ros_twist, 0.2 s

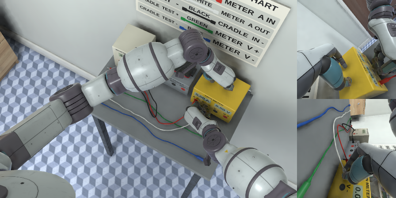R 721 -158 50, 78 -3 -62, 8 100 5, 0, tips 23 46 153, 25 71 155, 8 56 78. L 800 -169 145, 27 -1 -96, 0 100 -1, 19, tips 21 -32 152, 22 -88 154, 9 -54 91. Base. Camera 156 -220 1290, 36 20 -91, 49 -87 0

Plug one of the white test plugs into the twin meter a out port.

right_twist: {linear: {x: 0.019, y: -0.002, z: 0.000}, angular: {x: 0.00, y: 0.00, z: 0.00}}
right_gripper: {position: 0.000}
right_thumb: {thumb_x: 0.000, thumb_y: 0.000, thumb_z: 0.000}
right_index: {index_x: 0.000, index_y: 0.000, index_z: 0.000}
right_middle: {middle_x: 0.000, middle_y: 0.000, middle_z: 0.000}
left_twist: {linear: {x: 0.000, y: 0.000, z: 0.000}, angular: {x: 0.00, y: 0.00, z: 0.00}}
left_gripper: {position: 0.024}
left_thumb: {thumb_x: 0.000, thumb_y: 0.000, thumb_z: 0.000}
left_index: {index_x: 0.000, index_y: 0.000, index_z: 0.000}
left_middle: {middle_x: 0.000, middle_y: 0.000, middle_z: 0.000}
cmd_vel: {linear: {x: 0.000, y: 0.000}, angular: {z: 0.00}}
